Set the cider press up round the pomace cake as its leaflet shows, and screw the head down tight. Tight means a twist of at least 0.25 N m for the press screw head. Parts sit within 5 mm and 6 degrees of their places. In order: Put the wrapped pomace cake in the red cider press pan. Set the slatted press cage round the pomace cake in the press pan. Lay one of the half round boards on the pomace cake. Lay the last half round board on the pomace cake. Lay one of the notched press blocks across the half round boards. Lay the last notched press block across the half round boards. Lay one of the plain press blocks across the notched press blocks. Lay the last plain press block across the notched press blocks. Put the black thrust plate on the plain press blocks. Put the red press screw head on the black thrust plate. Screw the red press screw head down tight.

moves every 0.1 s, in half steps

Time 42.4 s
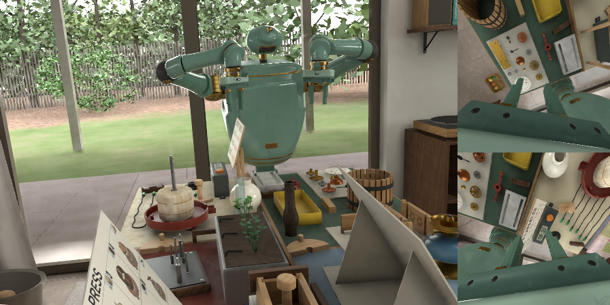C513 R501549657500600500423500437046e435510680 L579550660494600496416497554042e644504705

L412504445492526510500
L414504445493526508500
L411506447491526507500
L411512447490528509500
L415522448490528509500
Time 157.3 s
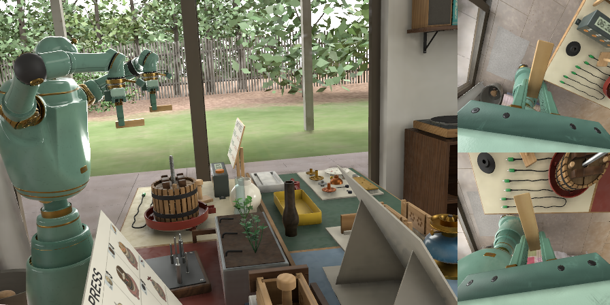C513 R398551621500600499529499404023e353498564 L411551721500600501530501405023e380504786

B507489498
B510484498
B513480497
B516475496
B519471496
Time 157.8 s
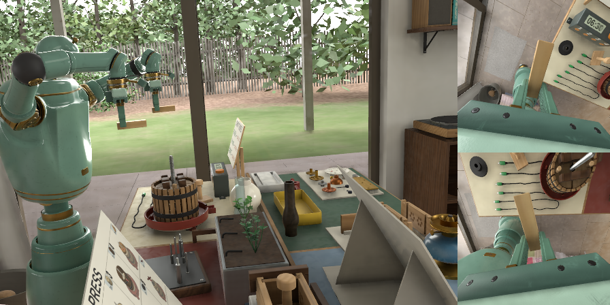C513 R402551610500600499528499404023e357498554 L416551710500600501529501404023e386504775

B521468496
B523465495
B524463495
B525462495
B525461495
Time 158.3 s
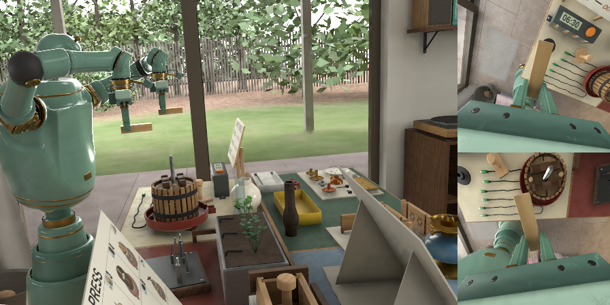C513 R410551589500600499527499404023e365498532 L426551689500600501528501404023e398504752

B525461495
B525461495
B524463495
B522466495
B520469496
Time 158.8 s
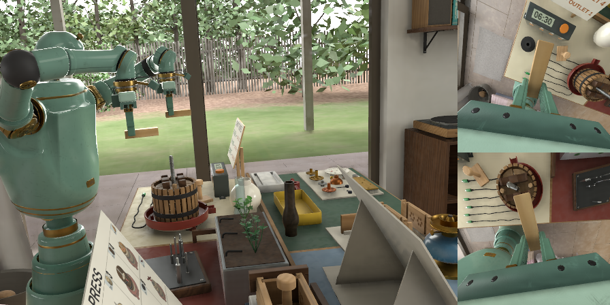C513 R420551562500600499525499403023e372498508 L438551662500600501525501403023e410504728

B518472497
B516476497
B513481497
B510485498
B506490499
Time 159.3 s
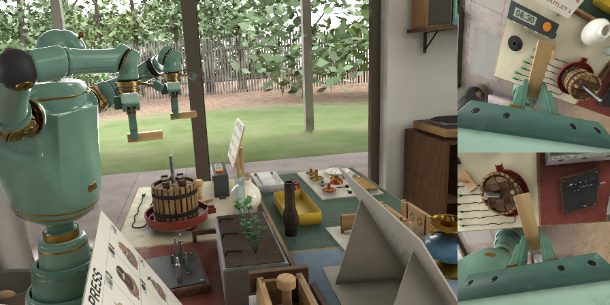C513 R425551548500600499524499403023e377498495 L444551647500600501524501403023e417504714

B502495499
hold
hold
hold
hold
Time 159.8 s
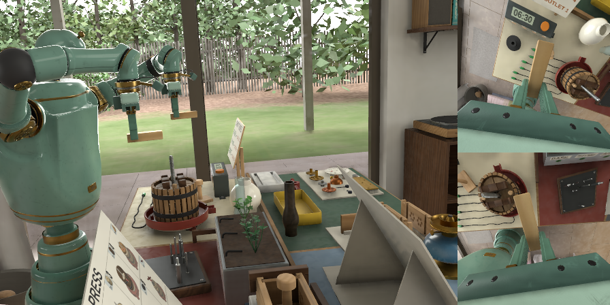C513 R425551547500600499523499403023e377498493 L445551646500600501524501403023e418504713

hold
hold
hold
hold
R511498517
R522498538
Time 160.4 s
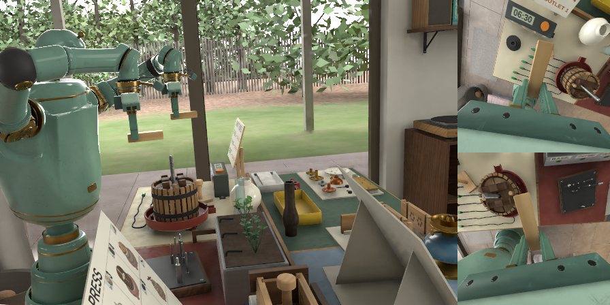C513 R426551548500600499523499403023e378497495 L445551646500600501524501403023e418504713

R533500558
R544500570
R547498574501502498500
R548500574
R547510572
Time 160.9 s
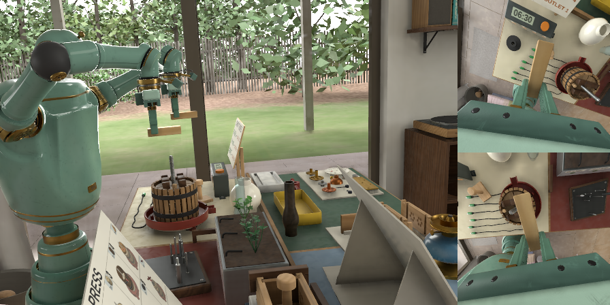C513 R438551566500600499522499403023e393495511 L445551646500600501524501403023e418504713

R545522567501502498500
R531546548
R516564525
R505560510
R497544501
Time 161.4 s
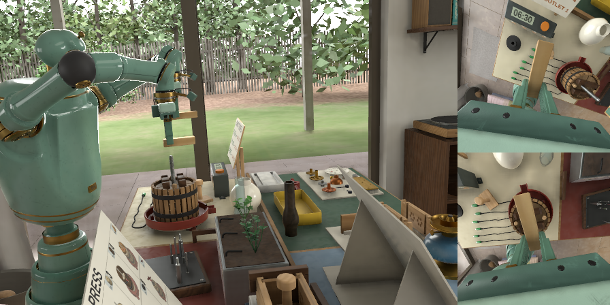C513 R445564577500600499522499402023e402501521 L445551646500600501524501403023e418504713

R496522499
hold
hold
hold
R483502515
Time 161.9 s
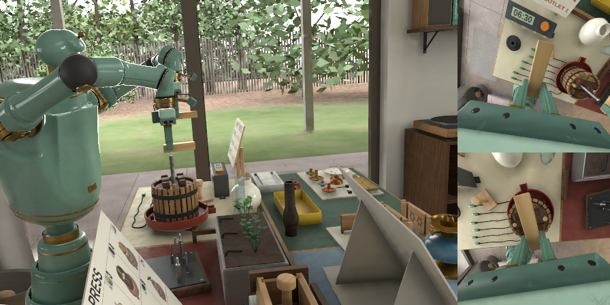C513 R445567578500600499521499402023e403503520 L445551646500600501524501403023e418504713

R469504531
R460502538
R460506536
R474530522490502498500
R491554507480502497500
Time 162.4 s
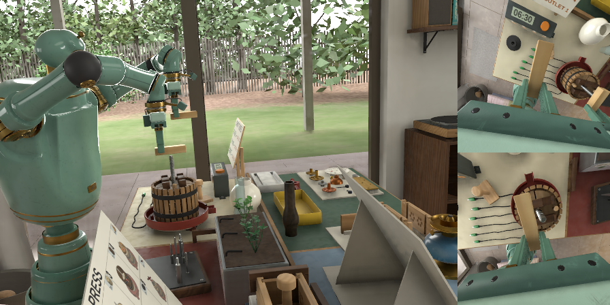C513 R436572586502600494521493402023e404501525 L445551646500600501524501403023e418504713

R497562501476500495500
R498562499474498494500
R499554497479500494500
R499542497484500496500
R498532499
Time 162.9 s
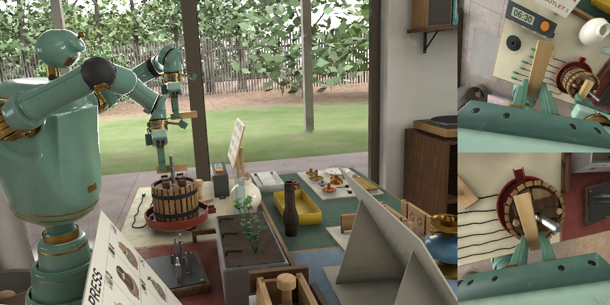C513 R436587586505597475520474406023e409504537 L445551646500600501524501403023e418504713

R499522502
R499512504
R498506506
R498502506508500501500
R499502504518500503500
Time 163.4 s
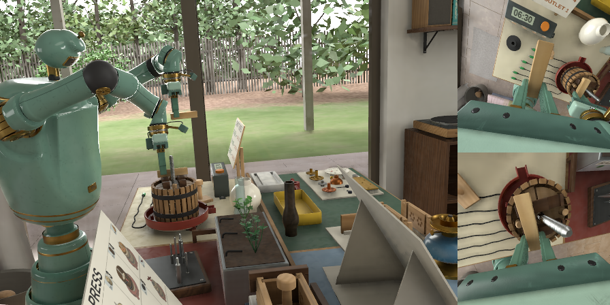C513 R436590587505598479521478405023e410507537 L445551646500600501524501403023e418504713

R498502499526500506500
R499504497528500506500
R499504497524500505500
R498504499518500503500
hold
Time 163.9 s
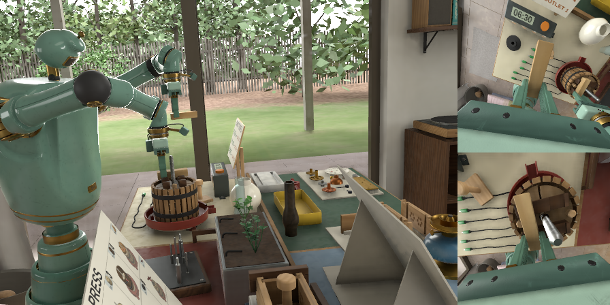C513 R436591586501600500521500402023e409513524 L445551646500600501524501403023e418504713

hold
hold
R498502499499500502515
R498502499500500500513
R498502499500500500500
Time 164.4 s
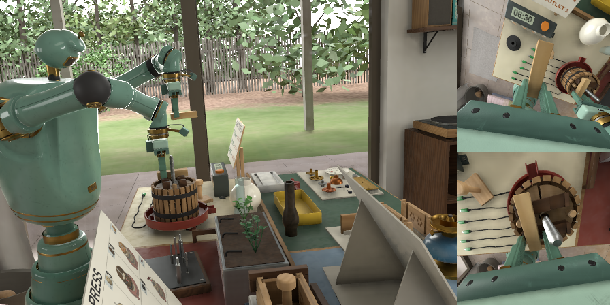C513 R436591586501600500521500402036e408514523 L445551646500600501524501403023e418504713

hold
R499486502
R499464502
R499440502
R498420499
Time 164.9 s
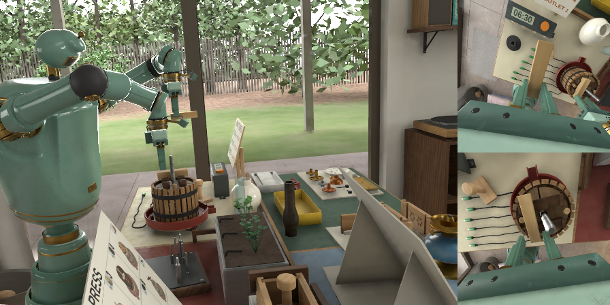C513 R436582586501600500521500402036e407509523 L445551646500600501524501403023e418504713

R497408492 L501498487
R496406483 L502500467
R491418462499498502500 L506498440
R482446431499496502500 L508496419
R476466407499494502500 L508496407
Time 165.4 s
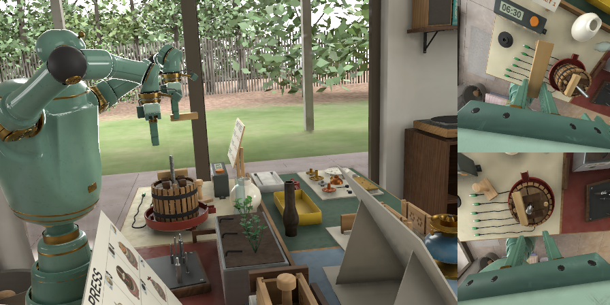C513 R434562578501600500523500403036e398498516 L446551634500600501524501403023e423501702

R474476400499494502500 L510498403498502499500
R477480399499494502500 L511498404
R478482401499494502500 L515500405
R478484401497494501500 L515500405
R476484401497494501500 L511500404498502499500e513510404
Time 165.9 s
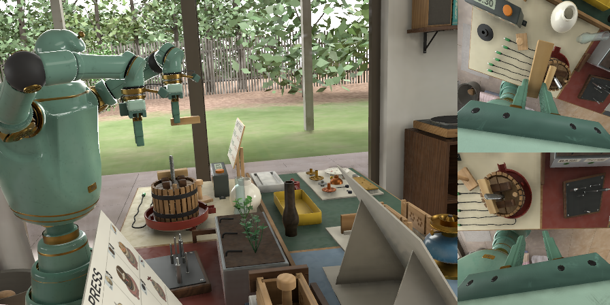C513 R427556548500600500529500404036e381500495 L450551605500600501523501403023e429499677

R475482404499494502500 L511504406
R475482404499494502500 L514514409
R479484417 L511534427
R484490436497498501500 L505560455
R489492462497498501500 L502568479
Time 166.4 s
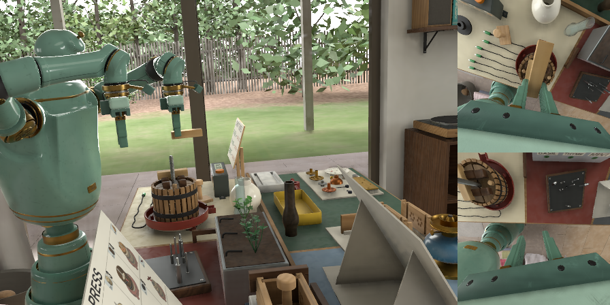C513 R422552527500600500533500406036e366505484 L452558586500600501523501403023e431506655

R495496485 L500556494498502499500
R499500497 L500536500
L499516502
hold
hold
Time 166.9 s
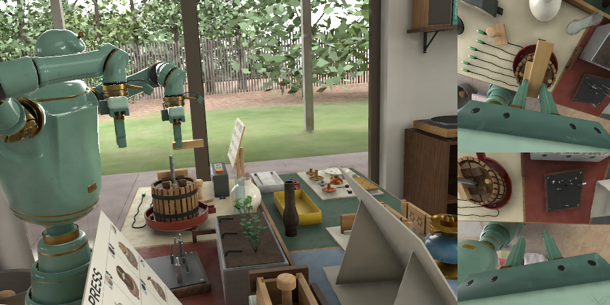C513 R422551525499600499533500406036e364505483 L453567585500600500522500402023e432511655

L484498485
L469500469
L459502461
L458502460
L459504461502500501500
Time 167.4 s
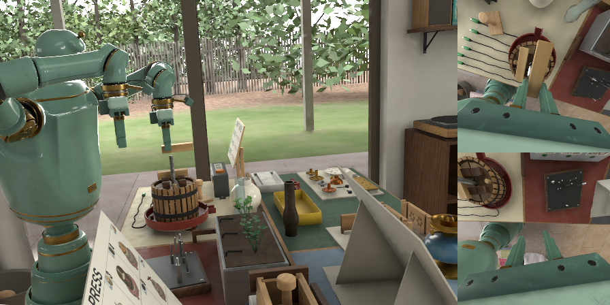C513 R421551525499600499533500406036e365505483 L445568577500600501522501402023e430510648

L464512465504500501500
L479534477512500502500
L492556493520500503500
L497564501524500505500
L499562504524500505500e487550446
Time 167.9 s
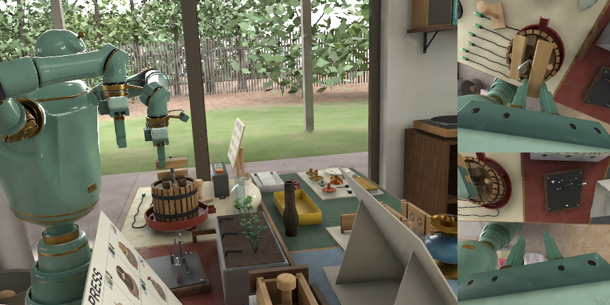C513 R422551525499600499533500406036e365505483 L440581572496598517522518404023e427516635

L499552502520500503500e488554459
L499538502515500501500e492550471
L499528502e499538487
L498522499e501526496
L499512497
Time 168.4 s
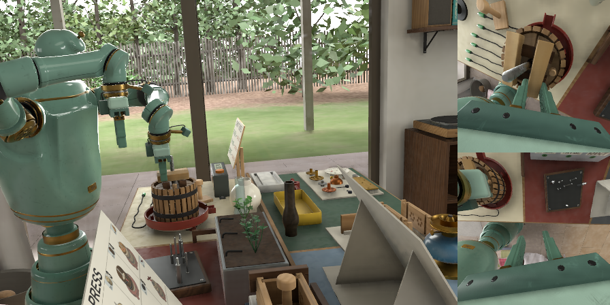C513 R422551525499600499533500406036e365505483 L440590572494596526521526406023e425527628

L500504496498500499500
L500502496490500498500
L501502498480500497500
L499504502474500494500
L499506504474500494500
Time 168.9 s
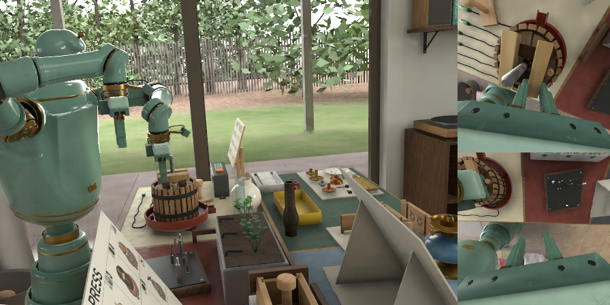C513 R422551525499600499533500406036e365505483 L440591572498599511522511403023e429528636

L499504502478500496500
L499504502484500498500
L499504502492500499500
hold
hold
L499504502501498503514
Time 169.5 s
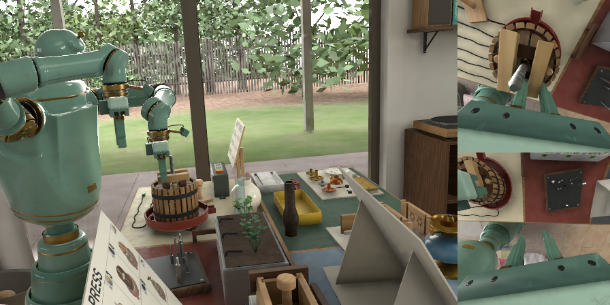C513 R421551525499600499533500406036e365505483 L440591572501600500522500402023e433529644

L499504502499498502513
L499502502500500500500
hold
L498494499
L497476501
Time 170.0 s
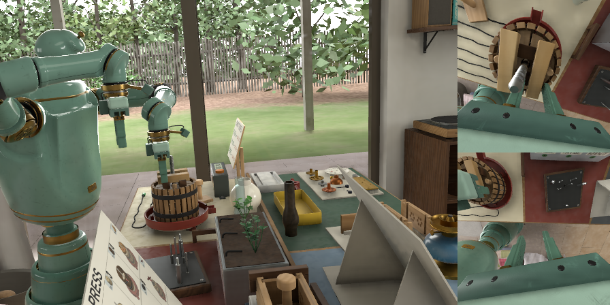C513 R421551525499600499533500406036e365505483 L440591572500600500522500402036e433529644

L497452501
L499428502
L499410502
L498402506
L497406514
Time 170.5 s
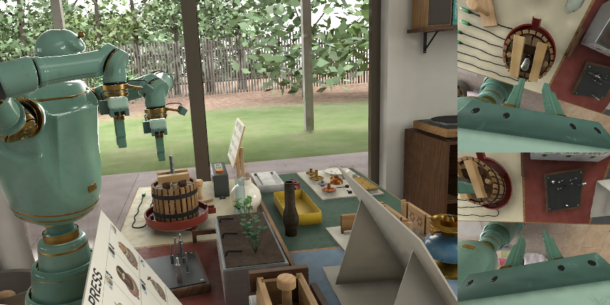C513 R422551525499600499533500406036e365505483 L440571573500600500522500402036e431516645

L503428542500504500500
L508456574502508501500
L512478597501510503500e517492590
L510492607499510502526e517506601
L508502606502510501500e509510604
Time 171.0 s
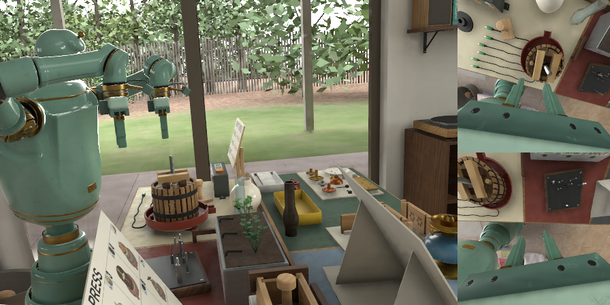C513 R422551525499600499533500406036e365505483 L442560593500600500515500401054e433510665

L509504604502510501500
L507502604502510501500
L507500604502510501500
L507500604502508501500
L507500605502508501500e476516591
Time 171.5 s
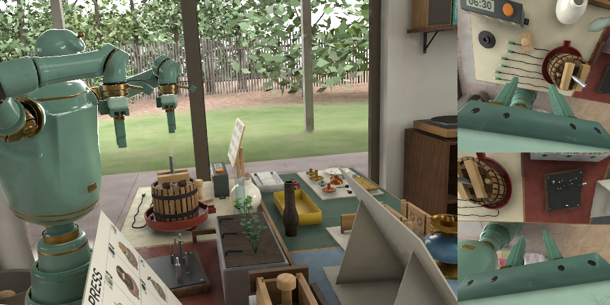C513 R422551525499600499533500406036e365505483 L444560621501600500506500400062e431512693

L507500604501510503500e471522587
L508502602501510503500e466522583
L510502602502510501500
L509502604504510501500
L512508603504510501500
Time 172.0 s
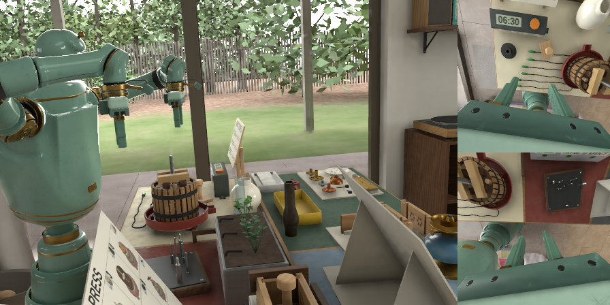C513 R422551525499600499533500406036e365505483 L447560646500600500498500400062e421518716

L511516599502510501500
L510530596502512501500
L508546591502512501500
L506566573502510501500
L504580555502510501500
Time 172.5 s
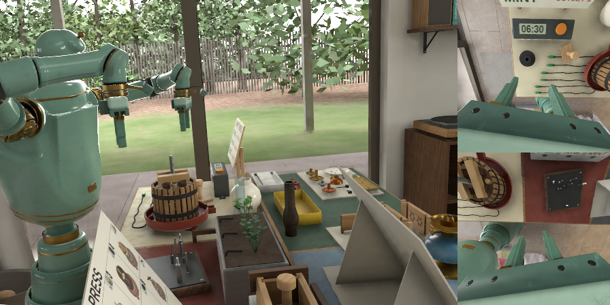C513 R421551525499600499533500406036e365505483 L450570673499600500487500401062e408527731

L504592540501508498500
L501600524501506498500
L500602511501506498500
L501602503500506500500
L500598500500506500500
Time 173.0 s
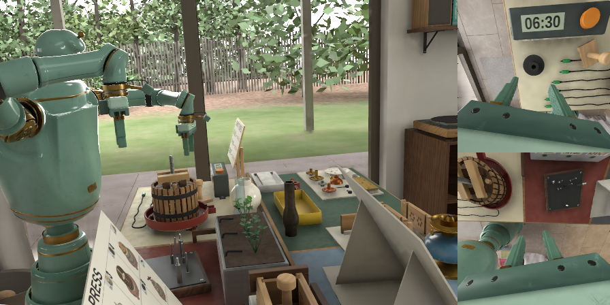C513 R421551525499600499533500406036e365505483 L450598679499600501480501402062e404538734

L498590499501506498500
L497574501
L497556501498502499500
L498530499
hold
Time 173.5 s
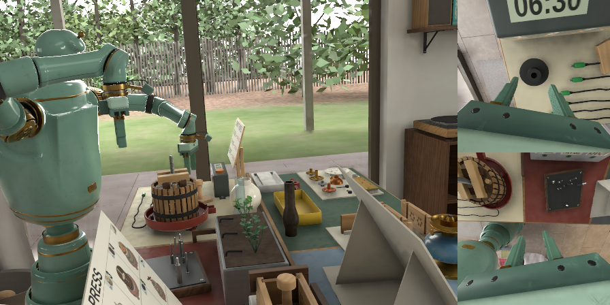C513 R422551525499600499533500406036e365505483 L450615680499600501476501403062e404545733

L498500499501500498500
hold
hold
L502520501
L504540501498502499500
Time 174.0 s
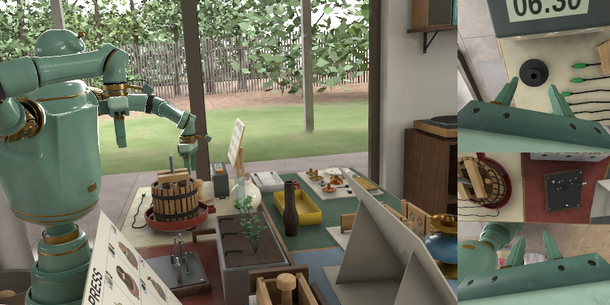C513 R421551525499600499533500406036e365505483 L450617680500600501476501403062e404546733

L502546501
L500544500
L499538497
L501530498
L500518500
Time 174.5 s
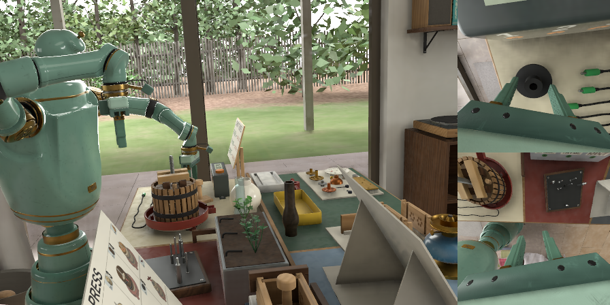C513 R422551525499600499533500406036e365505483 L451629679500600500476500403062e405550731

hold
hold
L498498499500500500460
L500498500500500500460
L500498500500500500460
hold
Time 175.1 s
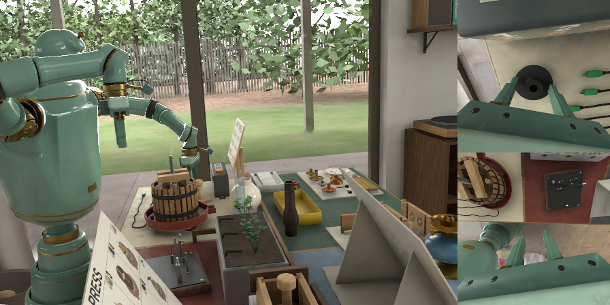C513 R422551525499600499533500406036e365505483 L451629679500600500476500403053e405551731

hold
L498500499500500500462
hold
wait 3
L497474501
L497446501
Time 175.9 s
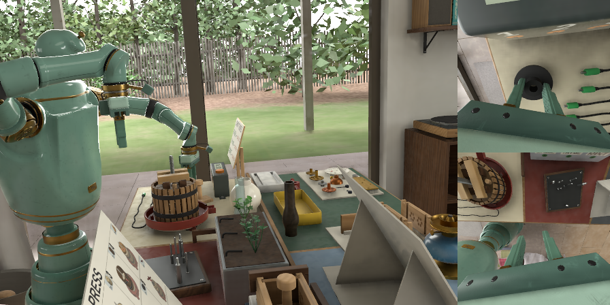C513 R422551525499600499533500406036e365505483 L450628679500600500476500403035e405550731

R498498499 L502422501
L503408499
L503396499500502500500
L501392498
L499392497500502500500
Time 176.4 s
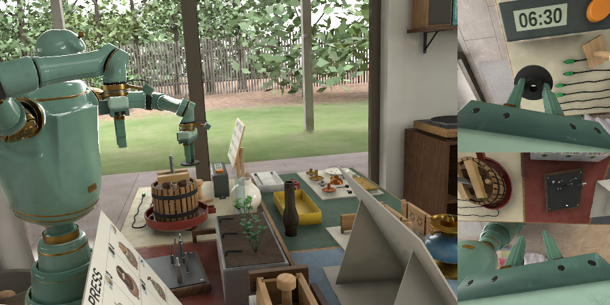C513 R422551525499600499533500406036e365505483 L451600679500600500475500403035e403541734

L498394493
L498400478500502500500
L497406458500504500500
L498418433
L499434414500504500500
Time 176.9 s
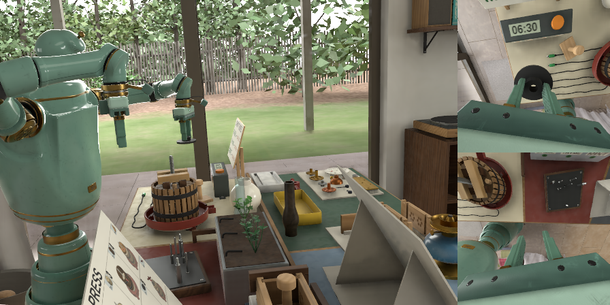C513 R422551525499600499533500406036e365505483 L450576668500600500472500404035e409532730

L497454402
L497470396500502500500
L500480395501504498500
L502486396
L500488395498502499500
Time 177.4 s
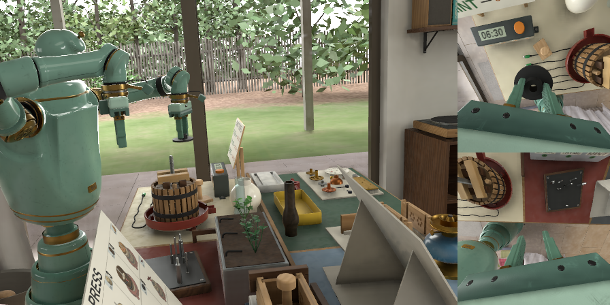C513 R422551525499600499533500406036e365505483 L450570640500600501469501405035e426525710

L500490395498502499500
L500488395498502499500
L499486392498502499500
L499486392498504499500
L498486394e516494403
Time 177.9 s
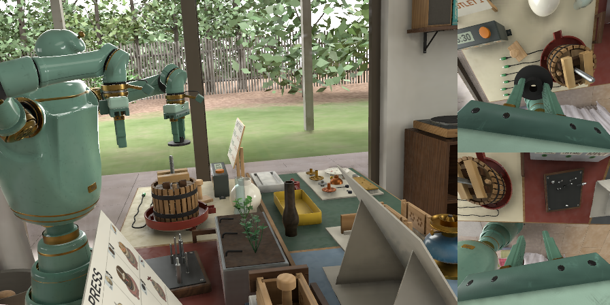C513 R422551525499600499533500406036e365505483 L450567610499600501467501406035e435520684

L499488397e510500403
L498490400498502499500
L499490420
L500492444499502497500
L500494472
